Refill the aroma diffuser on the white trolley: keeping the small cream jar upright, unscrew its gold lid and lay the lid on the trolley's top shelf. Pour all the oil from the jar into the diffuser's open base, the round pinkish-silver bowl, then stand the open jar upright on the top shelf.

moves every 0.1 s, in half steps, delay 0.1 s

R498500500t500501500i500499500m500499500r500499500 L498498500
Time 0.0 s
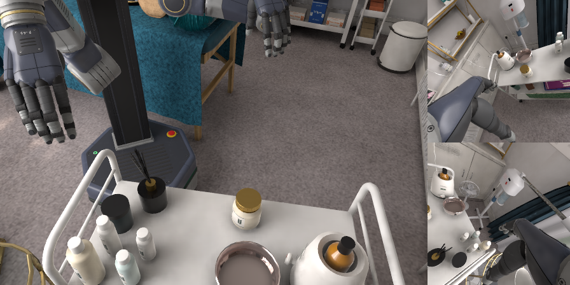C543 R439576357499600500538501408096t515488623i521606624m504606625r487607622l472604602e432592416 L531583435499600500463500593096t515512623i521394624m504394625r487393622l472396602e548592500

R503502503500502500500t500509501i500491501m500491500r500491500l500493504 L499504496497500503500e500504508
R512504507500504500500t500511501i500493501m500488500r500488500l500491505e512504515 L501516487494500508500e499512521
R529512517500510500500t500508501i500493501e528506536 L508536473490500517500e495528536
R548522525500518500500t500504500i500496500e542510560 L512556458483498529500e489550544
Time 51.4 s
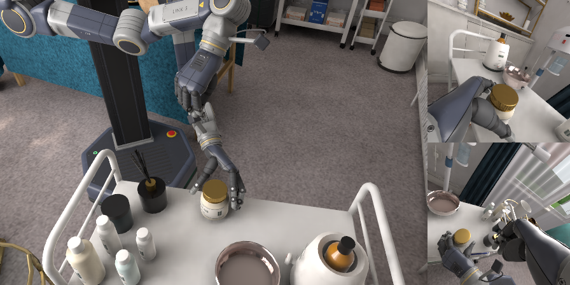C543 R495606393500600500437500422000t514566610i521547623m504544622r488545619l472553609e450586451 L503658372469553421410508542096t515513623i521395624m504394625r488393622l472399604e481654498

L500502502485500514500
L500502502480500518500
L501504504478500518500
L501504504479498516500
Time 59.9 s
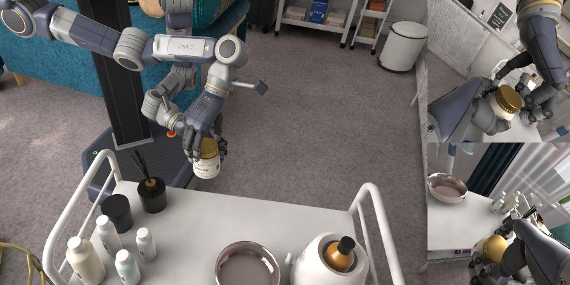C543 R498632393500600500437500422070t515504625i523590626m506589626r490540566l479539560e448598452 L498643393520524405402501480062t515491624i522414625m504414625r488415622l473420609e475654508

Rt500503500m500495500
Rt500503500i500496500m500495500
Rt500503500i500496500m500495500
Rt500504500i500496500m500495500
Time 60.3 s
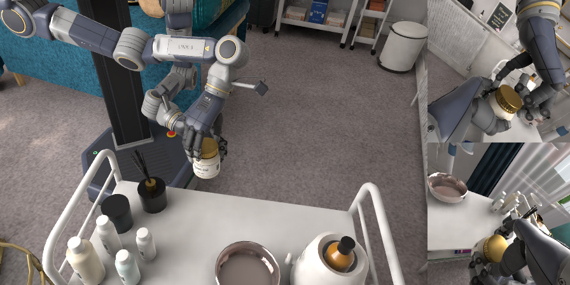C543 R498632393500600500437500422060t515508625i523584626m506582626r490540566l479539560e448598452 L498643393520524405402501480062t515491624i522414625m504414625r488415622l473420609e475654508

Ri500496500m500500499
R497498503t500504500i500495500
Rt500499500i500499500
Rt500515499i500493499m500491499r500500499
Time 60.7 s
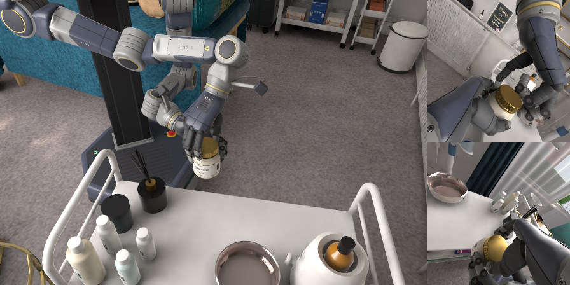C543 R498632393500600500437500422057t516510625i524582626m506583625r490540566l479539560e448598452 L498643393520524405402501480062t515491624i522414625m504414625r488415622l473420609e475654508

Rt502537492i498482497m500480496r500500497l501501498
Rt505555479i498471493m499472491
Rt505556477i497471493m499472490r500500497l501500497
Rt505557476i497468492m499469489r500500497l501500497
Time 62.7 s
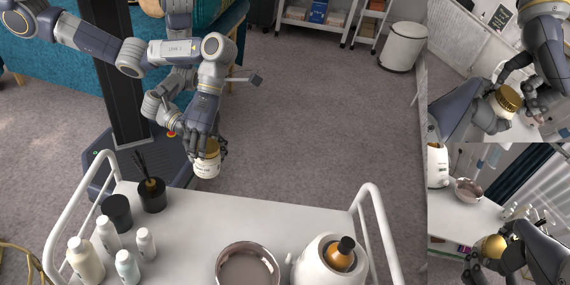C543 R497632393499600500464500407051t523513625i522580625m505576625r490542556l478542551e446608459 L498643393522525406402502478062t517491625i519414625m503414625r488416622l473421609e476655507

R500496502
Rt493557474
Lt500443479i501534493l500501500
R500498500500494500500
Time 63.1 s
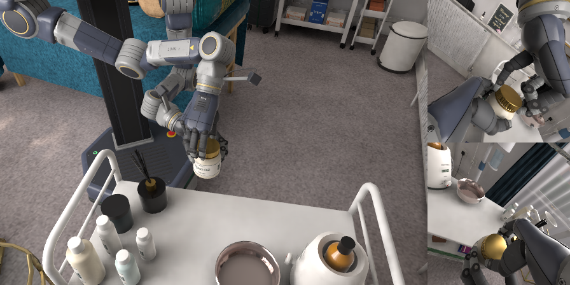C543 R497632393499600500465500406051t518513625i522580625m504576625r490543556l478542551e445609459 L498643393522525406402502478062t517491625i519414625m503414625r488416622l473420609e476655507

R500498500500486500500t495557475
R500496500501480498500 Lt499443480l500499500
R500496500501480498500
R500498500500482498500
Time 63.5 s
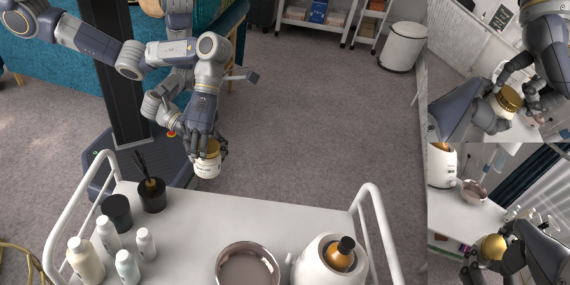C543 R497632393500600501473500404050t518512625i521580625m504575624r490543556l478542551e444611460 L499643393522525406403501477062t517491625i520414625m503414625r488416622l473420609e476655506

R502498500 Lt498443479l500501500
hold
Rt494557475
hold
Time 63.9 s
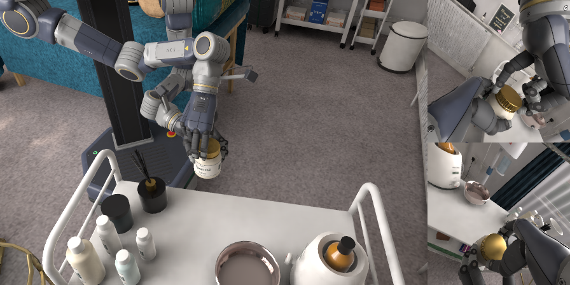C543 R497632393500600500476500403050t518512625i521580625m504575624r490543556l478542551e444612461 L499643393523525406403501477062t517491625i520414625m503414625r488416622l473421609e476655506

R500496500500490500500 Lt497444479l500499500
R500496500500482500500
R502496500501478498500
R502496501501478498500
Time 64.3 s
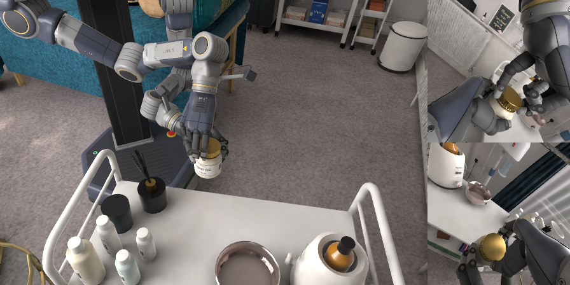C543 R496632393499600500483500401016t495538617i523573624m505564621r490543556l478542551e443614461 L500643394523525406403501477061t517489624i520412625m503412625r487414622l472420609e476655507

R506498507501482498500t524536482i497467489m500477491 Lt496447480i500538492m502524495r502510499l500501500
R504498507500490500500t517515495i498479493m499480493
R501500506500496500500t516513496i499485496 Lt504447481i499533493r502510499
Rt509507498m502480490
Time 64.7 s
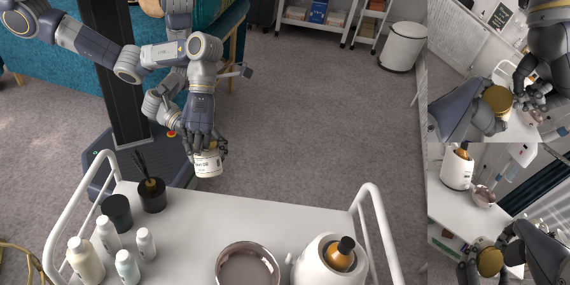C543 R497632393499600500491500400000t510560610i518551620m506559624r490543556l478542551e442615461 L498643394520525405402501480060t507489623i521417625m504412625r489413622l472421609e475655508

Rt510511494i501485494m499476487 Lt509446482r500510499l500499500
Rt509514493i500484493m497474486
Rt503479514i503514505m499496501r500497510l501497509 Lt511446482i499530494
Rt502479514m500495500
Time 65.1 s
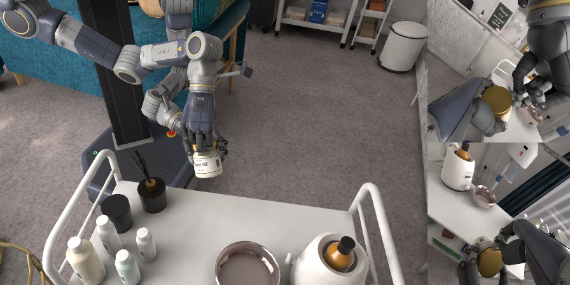C543 R497632393500600500491500400000t513561611i522547620m507559626r490543556l478542551e442615462 L498643394520524405402501480060t507490623i521417625m504412625r488413622l472420609e475655508

Rt503482512m499492498 Lt512445481l500501500
Rt503489506i500503501m499494497
R500496500t504510495i498487496m499485492r500500499l500500499 Lt512445481r500510499
R501486496t507528481i496476490m498476485r500500497l501500497
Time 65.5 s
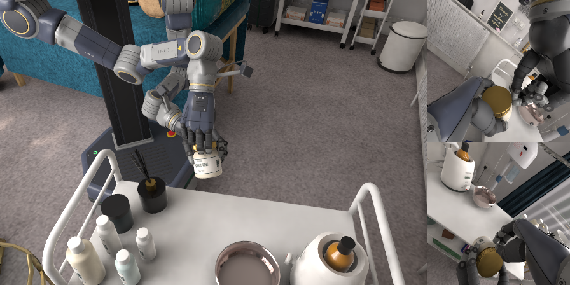C543 R497631393500600500491500400000t514551621i524562625m506557627r490540566l479539560e443615462 L498643393520525405402501480060t510490624i521417625m504413625r488414622l472421609e475655508

R500458494t509537469i495473486m497471480 Lt510444480l500499500
R499426494500504500500t508536471i496476488m497473482r500500497l501501497e520450491
R491410490500510500500t500491504i501499501m500497500r500500503l500500502
R488410485500516500500
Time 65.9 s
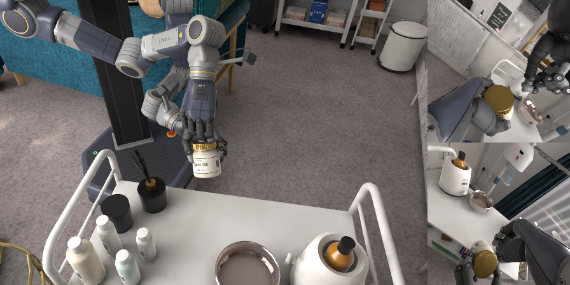C543 R498617391500600500488500401000t516557618i524555624m505541618r490540563l479539557e447605459 L498643393520525405402501480060t515491624i521417625m504414625r488416622l472420609e475654508

R486412479500520500500i499499502 L500500498504502499500
R486410479500520500500i499494500l500500501 L500498494506506500500
R489416480502518500500i499493499 L502498485513510501500m501522495r500509499l500501500
R489426482500516500500t500508496i497488495m500499500r500500499l500500499 L504500474521514501500
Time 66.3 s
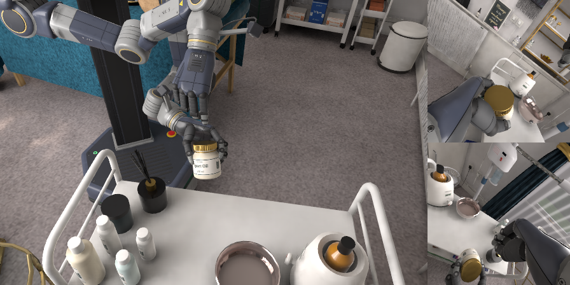C543 R495598386499600501473501404000t517552621i525556627m505543621r490540566l479539559e449589451 L498643391515530406401502485060t515491624i521417625m504414625r488417622l472420609e476654507

R491444488500512500500t503527483i494479489m499490494r500500497l500500498 L504498468525520500500
R494464493500508498500t506540468i492472483m498483487l501500497 L504498466529522499500
R495482497500504498500t507537469i492473484r500500497 L506498466529522499500
Rt508535471i493475486m498487490r500500497l501501497 L505500464529522501500
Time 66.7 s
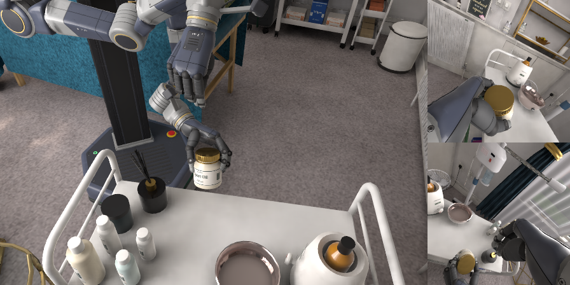C543 R494589384500600501467501406000t515558618i524550623m505539618r490540563l479539557e449580448 L499644384501549413400503501060t516491624i521417625m503414625r488417622l472421609e478654498

Rt508532473i494478488r500500497 L507502463529522501500
R499500502500500500500i494479488r500500497l500500498 L505502464529522501500l500499500
Rr500501497l500500498 L506504466529522501500
Ri494478487l500500498 L506506466529522499500
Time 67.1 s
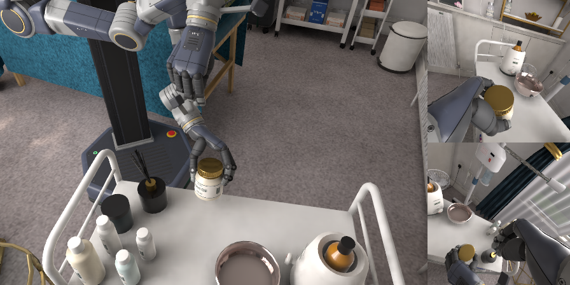C543 R494590384500600501467501406000t516558618i523550624m505539618r490540560l479540554e449580448 L500646376488565425401500516060t516491624i521417625m503414625r488417622l472421609e482652489

R496498501r500501497l500501498 L503518472522516498500
Rr500501498 L502530483514510498500
Rr500501498l500501499 L500528494506504500500
Rr500501499l500501499 L500516500
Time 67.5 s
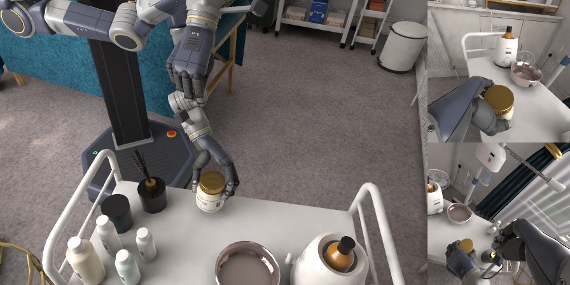C543 R494590384500600501467501406000t516558618i523549624m505539618r490541557l479541552e449580448 L501653371480576438404497527060t516491624i521417625m503414625r488417622l472420609e486650480

Rr500501499 L499508502t503443480m502521495l500501500
Rr500501499l500501499
hold
L498496500
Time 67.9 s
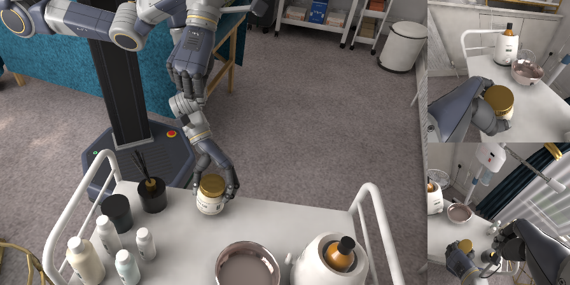C543 R494590384500600501467501406000t516558618i523549624m505539618r490542556l478542551e449580448 L501654372480576438404497527060t515491624i521417625m504414625r488417622l472421609e486650481

hold
Rt505520485i496488494m500498498r500500501l500499501 L499506502499502496500
Rt500484504i500512502m501526507r500497503l501497503 L497516505499504494500
Rt500449508i504537503m501549508r500498506l501498507 L497518505499504494500
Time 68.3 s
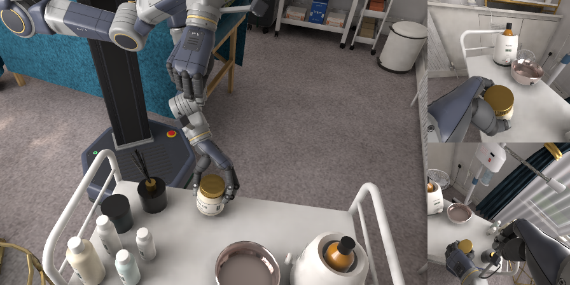C543 R494590384500600501467501406000t514558618i521551624m505539618r490542556l478541551e449580448 L501656372481576438404498528060t515491624i521417625m504414625r488417622l472421609e486650482

Rt502448508i503536502l501498507 L497512505499502494500
Rt501446508i502532502r500500503 L497508505
Rt499474498i499516498m501519499r500500502l500500503 L497504503498500499500
Rt500489499r500500502
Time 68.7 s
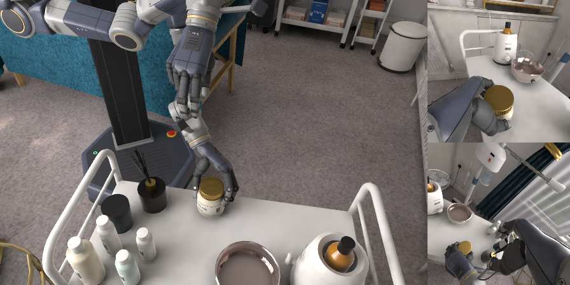C543 R494589384500600501467501406068t515505625i524588626m506589626r490540562l479539559e449580448 L501658372482575437404502529060t515491624i522418625m504414625r488417622l472421609e484651485

R498498500r500500502
Rr500500502 Li498530493l500499500
Rr500500502
L498502500t503450485i498526495m501519496r501507500
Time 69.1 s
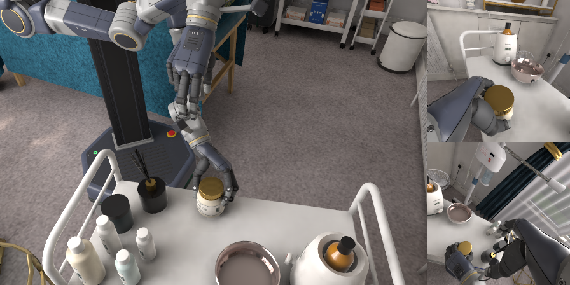C543 R494589384500600501467501406079t515500625i524594625m506594625r490540565l479539560e449580448 L501658372483575436404502529060t515491624i521418625m504414625r488417622l472420609e484651485

Lt500478498i499511499m501508499r500503500
Lt500501500i501500500m500499500r500499500
Lt500502500i501498500m500498500r500498500l500499500
Lt500502499i500497500m500497500r500497500l500497500
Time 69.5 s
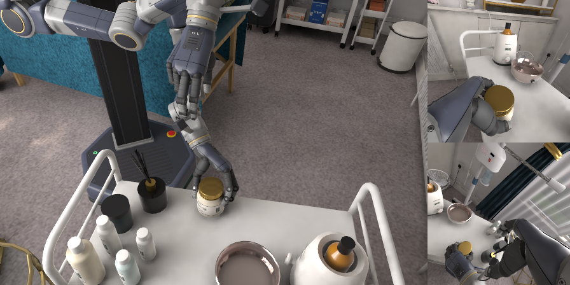C543 R494589384500600501467501406079t515500625i524594625m506594625r490540566l479539560e449580448 L501658372483575437404502529063t515493624i522417625m504413625r488416622l472420609e484651485

Lt500502499i500496500m500496500r500496500l500495500
Lt500510499i499490500m500490500r500490500l500488499
Lt500515500i500483500m500483500r500483500l500483496
Lt500518499i499485500l500482493
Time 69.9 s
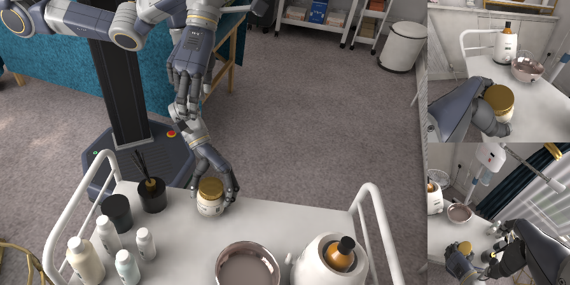C543 R494589384500600501467501406079t515500625i524594625m506594625r490540566l479539560e449580448 L501659372482575437404502529084t515503624i521405626m504402626r488405622l472407608e484651485

Lt500510499i500491499r500490500l500490495
Li500496499r500494500l499493496
hold
Li500497499
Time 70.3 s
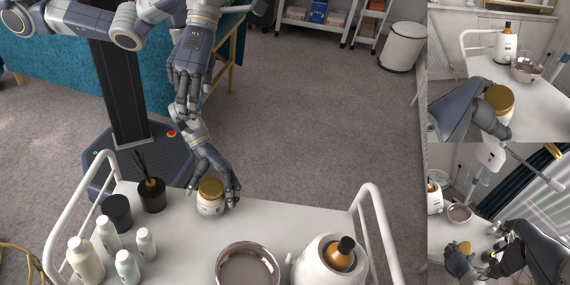C543 R494589384500600501467501406079t515500625i524594625m506594625r490540566l479539560e449580448 L501659372482575437404502529096t515513623i521395625m504394625r488393622l472396602e484651485

Lt500499500
hold
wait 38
L499500502496502501500
L499500502492502502500
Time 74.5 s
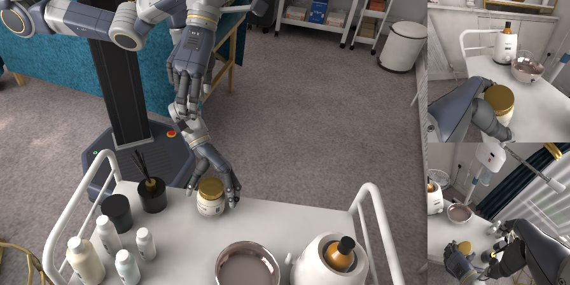C543 R494589384500600501467501406079t515500625i524594625m506594625r490540566l479539560e449580448 L501659372482575437404502529096t515512623i521394624m504394625r488393622l471395602e484651485

L499500504483500504500
L500500506473498509500
L501500510468498512500
L501500510466500513500
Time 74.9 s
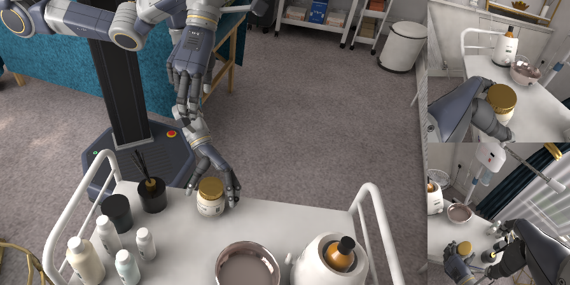C543 R494589384500600501467501406079t515500625i524594625m506594625r490540566l479539560e449580448 L501659373478561424404501529096t515512623i521394624m504394625r488393622l471395602e481653494

L500502508466500513500
L501502506466500511500
L501502506466500511500
L500502506468500512500
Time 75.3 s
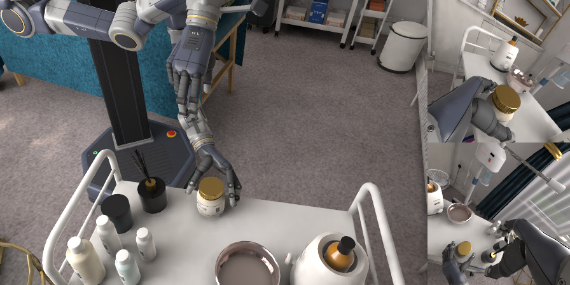C543 R494589384500600501467501406079t515500625i524594625m506594625r490540566l479539560e449580448 L501658374474540412404500529096t515512623i521394624m504394625r488393622l471395602e477654501

L498502507475500508500
L497500505485500506500
hold
L500498500498500500500
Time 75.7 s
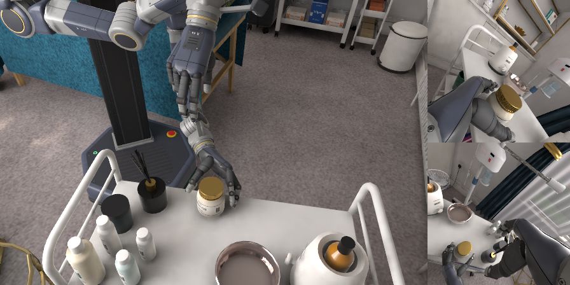C543 R494589384500600501467501406079t515500625i524594625m506594625r490540566l479539560e449580448 L501658375472524407404499529096t515512623i521394624m504394625r488393622l471395602e475654506

hold
hold
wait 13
Lt500490502i500504501m500504500r500504500l501503502
Lt500489502i500505501m500505500r500505500l501504502
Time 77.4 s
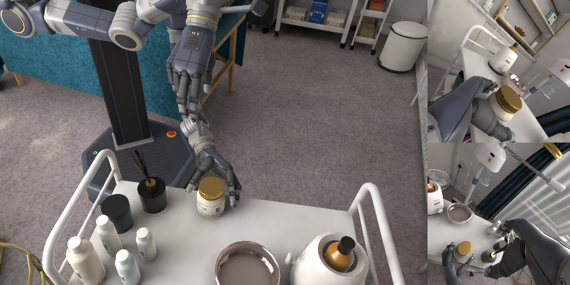C543 R494589384500600501467501406079t515500625i524594625m506594625r490540566l479539560e449580448 L501658375472523407404499529096t515510623i521395625m504395625r488394622l472395602e475654505

Lt500490501i500505501m500505500
Lt500494500i500506500m500505500r500504500
Lt499495500i500505500m500505500r500504500
Lt499494500i500504500m500505500l500502502
